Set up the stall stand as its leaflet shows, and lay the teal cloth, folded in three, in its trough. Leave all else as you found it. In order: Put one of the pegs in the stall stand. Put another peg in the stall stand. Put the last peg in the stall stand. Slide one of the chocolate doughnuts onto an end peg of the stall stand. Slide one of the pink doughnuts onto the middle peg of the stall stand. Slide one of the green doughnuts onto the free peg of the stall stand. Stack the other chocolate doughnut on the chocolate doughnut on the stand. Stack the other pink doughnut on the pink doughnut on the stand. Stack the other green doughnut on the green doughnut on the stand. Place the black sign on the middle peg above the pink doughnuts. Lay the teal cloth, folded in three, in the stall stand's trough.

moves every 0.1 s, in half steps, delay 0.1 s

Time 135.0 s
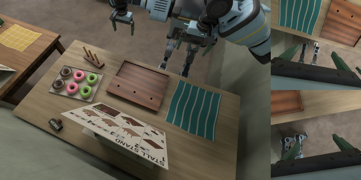C565 R485642420500600500406500535110e470622488 L569612352500600500406500534110e636592337

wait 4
R498500499
R498502496498500499500
R498502496499500497500
R498502496499500497500
R498502496499500497500e499510494
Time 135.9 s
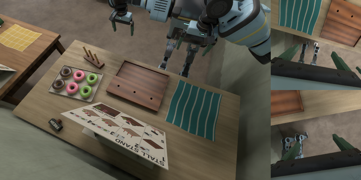C565 R484642420501600499406501535110e470622488 L569612352500600500406500534110e636592337

R496502495499502497500e498510492
R495500494e497510493
R496502492498500496500
R496504492498500496500
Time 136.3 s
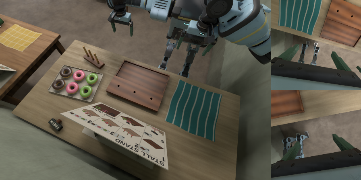C565 R483642418503600499406503535110e469624486 L569612352500600500406500534110e636592337

R496504492498500496500
R497504491498500496500e498512492
R495504489498502496500e497514493
R494502488498502496500e497508493
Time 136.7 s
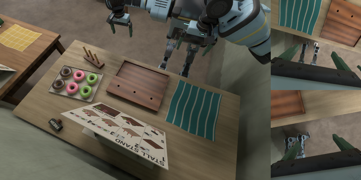C565 R483643417506600497407506535110e469625486 L569612352500600500406500534110e636592337

R494504488498500496500e498506489
R495504487498500496500e497510491
R495504487498500496500e497508493
R493504485499500494500e496508488
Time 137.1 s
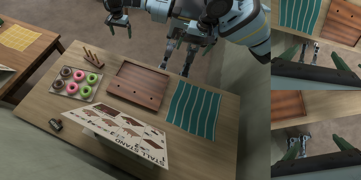C565 R481644414509600496407510536110e468626484 L569612352500600500406500534110e636592337

R493504485498500496500e497508491
R494504484498500496500e496508488
R493504483498500496500e496508488
R493502483498498496500e496506488
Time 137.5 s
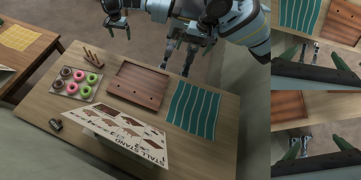C565 R480645410513599494408514536110e467628480 L569612352500600500406500534110e636592337

R493504483e496506485
R492504480499500497500e495506479
R492504480498500496500e496504485
R492502480498498496500e496502485
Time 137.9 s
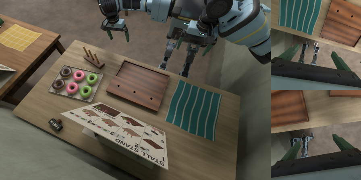C565 R478645407515599494408516535110e467629478 L569612352500600500406500534110e636592337

R492502480499498497500e495502482
R492502480e495502482
R492502480499500497500e496500485
R492500480e496498485
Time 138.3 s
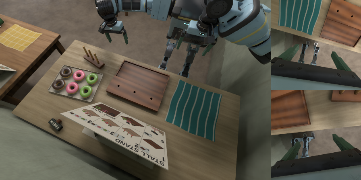C565 R476646402517598494408519534110e466629474 L569612352500600500406500534110e636592337

R489500480e496498478
R489500480
R489500480500498500500
R489498480e495492482
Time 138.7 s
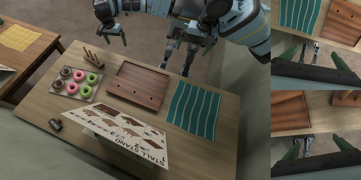C565 R474646398518598493408520534110e465628470 L569612352500600500406500534110e636591337

R488498482502500501500e495486482
R487496484e496486488
R487496484501500503500e497486491
R484496484501502503500e497484491
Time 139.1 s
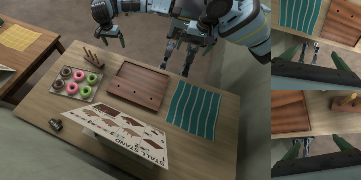C565 R472646394518598495408519533110e464626466 L569612352500600500406500534110e636592337

R483496486501502503500e497486486
R485494487501502503500e497486486
R484494489502502504500e497484486
R482494490502502504500e498484489
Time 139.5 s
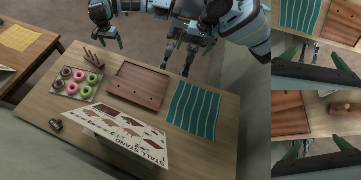C565 R468645391516599495408517534110e463623463 L569612352500600500406500534110e636592337

R482494490501502503500e498482496
R481494492499502504500e498484492
R479492495501502506500e498486492
R481492496502504504500e498480496
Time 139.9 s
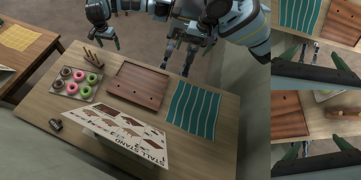C565 R464643389513599496408514536110e463620461 L569612352500600501406500534110e636592337

R481492496502504504500e498480499
R480490498501504506500e499486497
R480492498501504506500e499488497
R480492501502504504500e501486498 Le500498500
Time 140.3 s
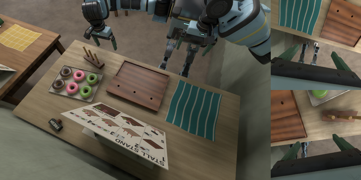C565 R460641388510599497408510539110e463616461 L569612352500600500406500534110e636592337

R479492502502504504500e500484500 Le500502500
R479492502502504504500e503488499
R481490504501504506500e502488501 Le500502500
R481492504499506504500e503486502
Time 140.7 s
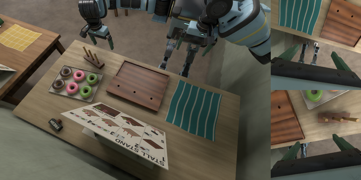C565 R455640388507600499409507542110e463613460 L569612352500600501406500534110e636592336

R482492505501506503500e502488504
R482492505501504503500e502488501
R482492505502504504500e502490501
R484494506e502490501
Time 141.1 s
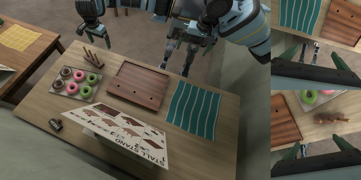C565 R451638389504600499411504545110e463610461 L569612352500600500406500534110e636592337

R487494505501504503500e501494503
R487494505e502492504
R487496505501504503500e501494503
R488494506e502492504
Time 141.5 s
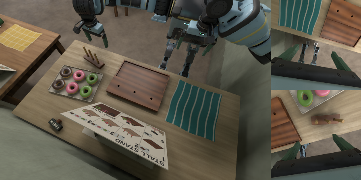C565 R448636391502600500412502548110e463609461 L569612352500600500406500534110e636592336

R489496505501502503500
R492496504
R493498503502502501500
R493498503
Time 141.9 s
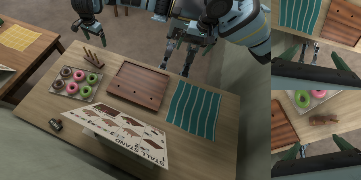C565 R445635392500600500413500549110e464608462 L569612352500600500406500534110e636592337

R496498502500502500500
hold
hold
R500500500
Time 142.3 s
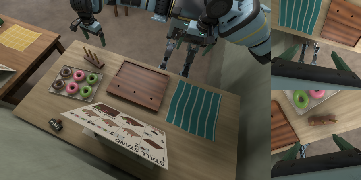C565 R444635392500600500414500550110e464608462 L569612352500600500406500534110e636592337

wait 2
R496504495500500500490
R494508488500500500469
R491514482
R490520476500500500460
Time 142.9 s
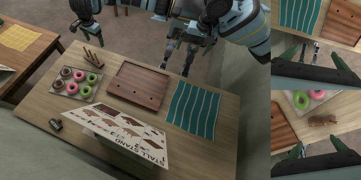C565 R443636390500600500414500550086e463607461 L569612352500600500406500534110e636592337

R489524470e500490478
R486526468500500500470
R487530469499500502500
R488540475499500502495
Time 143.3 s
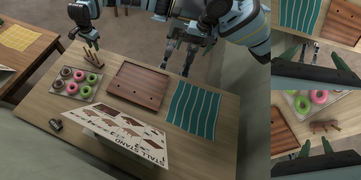C565 R441642384500600500414500550035e463606456 L569612352500600500406500534110e636592337

R493546485
R497550493
R501548498
R502544501
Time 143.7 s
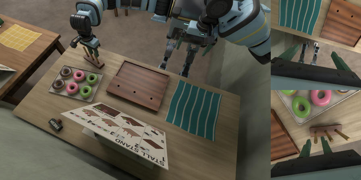C565 R439652381500600500414500550034e463608454 L569612352500600500406500534110e636592337

R502534501
R500524500
R500514500
hold
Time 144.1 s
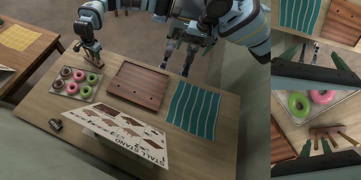C565 R440659381500600500414500550034e463610455 L569612352500600500406500534110e636592337

hold
hold
R500500500500500500466
hold
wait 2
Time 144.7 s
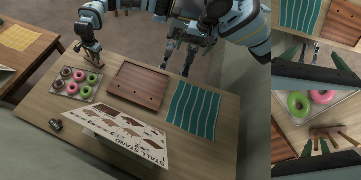C565 R440659381500600500414500550020e463610455 L569612352500600500406500534110e636592337

hold
hold
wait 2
R500486500
R500472500
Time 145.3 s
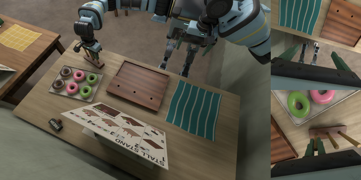C565 R440659381500600500414500550011e463610455 L569612352500600500406500534110e636592337

R503456499
R507444497e503476492
R520448485e503476485
R535458471
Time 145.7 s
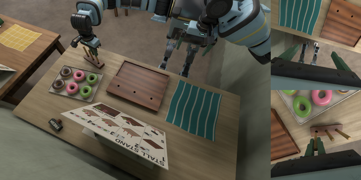C565 R441649381500600500414500550011e463608454 L569612352500600500406500534110e636592337

R549478461
R554492457
R557500457
R558504455
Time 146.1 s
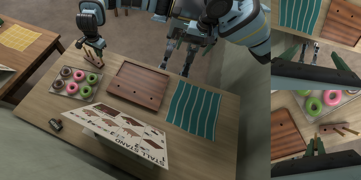C565 R452644372499600500414499550011e464605448 L569612352500600500406500534110e636592337

R558502455e507484461
R558500455
R559498453
R561502454
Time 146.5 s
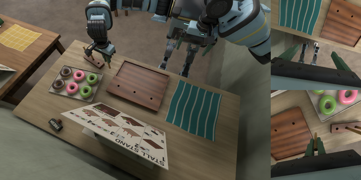C565 R464645362499600500414499550011e465602440 L569612352500600500406500534110e636592337

R561502454
R561502454
R559500453e519486452
R558500455e521484452
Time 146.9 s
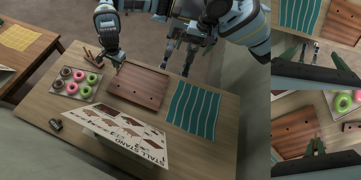C565 R478645352500600500414500550011e468600429 L569612352500600500406500534110e636592337

R560498456e522488454
R560500456e523494453
R558500458e526490452
R558502458
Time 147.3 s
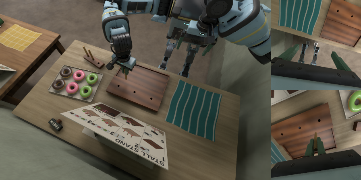C565 R491645342500600500414500550011e473598419 L569612352500600500406500534110e636592337

R558498455
R559498453
R559498453
R558500455
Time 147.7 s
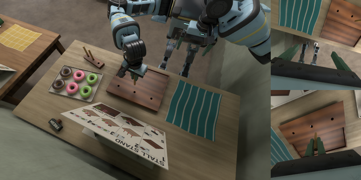C565 R504645332500600500414500550011e480596407 L569612352500600500406500534110e636592337

R560498456e545490453
R560498456
R558500455
R557504457
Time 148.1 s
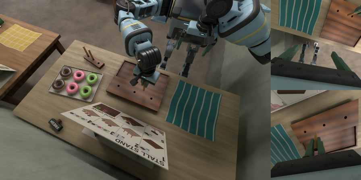C565 R517644322500600500414500550011e490595396 L569612352500600500406500534110e636592337

R549512461
R538522470
R521530483
R507526493
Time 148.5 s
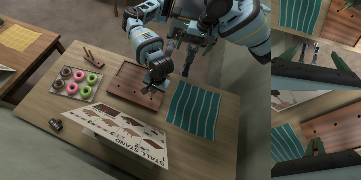C565 R527648315500600500414500550011e500597388 L569612352500600500406500534110e636592337

R501516498
hold
R499500502
hold
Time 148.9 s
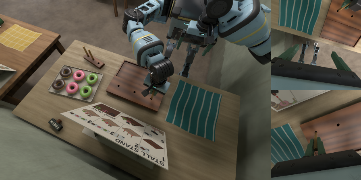C565 R527651314500600500414500550011e500599387 L569612352500600500406500534110e636592337

R500500500
R500502500
R500506500
R498510499
R498512499e500500500
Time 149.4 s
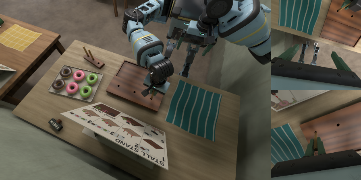C565 R527652314500600500414500550011e500600387 L569612352500600500406500534110e636592337

R500514500e501498498
R503514499
R502516501
R500514500
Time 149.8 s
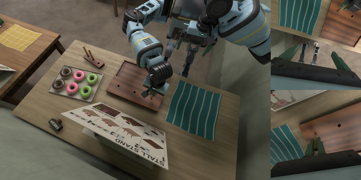C565 R527655314500600500414500550011e500600387 L569612352500600500406500534110e636592336

R500516500
R500516500
R500514500
R500510500
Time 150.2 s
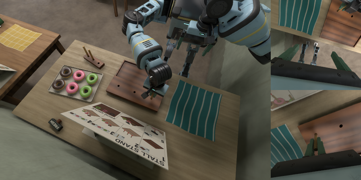C565 R527658314500600500414500550011e499602387 L569612352500600500406500534110e636592337

R500508500
R501510498
hold
hold
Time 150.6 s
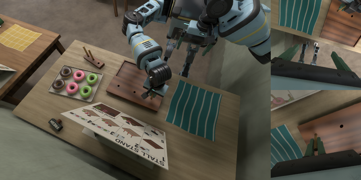C565 R527659314499600500414500550011e500602386 L569612352500600500406500534110e636592337

hold
R500508500
R500506500
R501502498
R503500499
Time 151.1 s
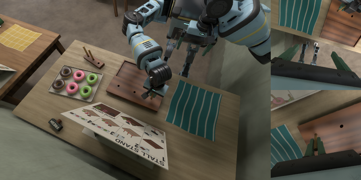C565 R527659314499600500414500550011e499602387 L569612352500600500406500534110e636592337

R502496501
hold
R500496500
hold
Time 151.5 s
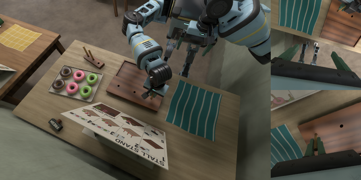C565 R527658314499600500414500550011e499602387 L569612352500600500406500534110e636592337

R500498500
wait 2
R500496500
R500494500
R500492500
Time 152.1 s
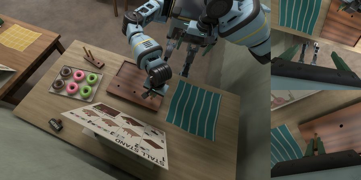C565 R527657314500600500414500550011e499602387 L569612352500600500406500534110e636592337

R498490499
R498488499
R500488500
R502488501
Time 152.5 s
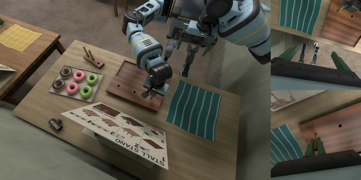C565 R527655314500600500414500550011e500601387 L569612352500600500406500534110e636592337

R502490501
R500492500
R500494500
R500496500
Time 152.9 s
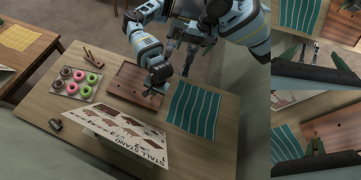C565 R527653314500600500414500550011e500600387 L569612352500600500406500534110e636592337

hold
hold
hold
R500502500
R500506500
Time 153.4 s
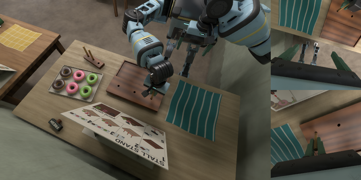C565 R527653314500600500414500550011e500600387 L569612352500600500406500534110e636592337

R499508502
R497510501
R498510499
R498512499
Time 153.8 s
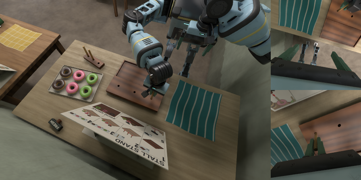C565 R527654314500600500414500550011e499600387 L569612352500600500406500534110e636592337

R500512500
R500510500
R500506500
R500504500
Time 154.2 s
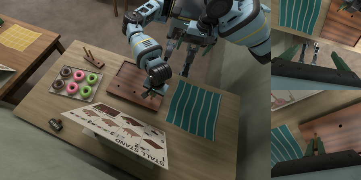C565 R527657314500600500414500550011e499602387 L569612352500600500406500534110e636592337

hold
R498502499
hold
R500500500
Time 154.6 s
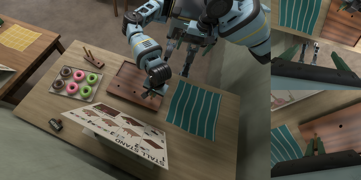C565 R527657314500600500414500550011e499602387 L569612352500600500406500534110e636592337

hold
R500504500
R500508500
hold
hold
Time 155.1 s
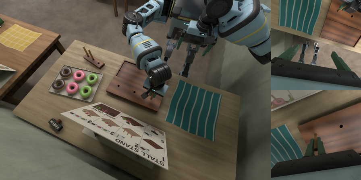C565 R527658314500600500414500550011e499603387 L569612352500600500406500534110e636592337

hold
R500502500
R500506500
hold
hold
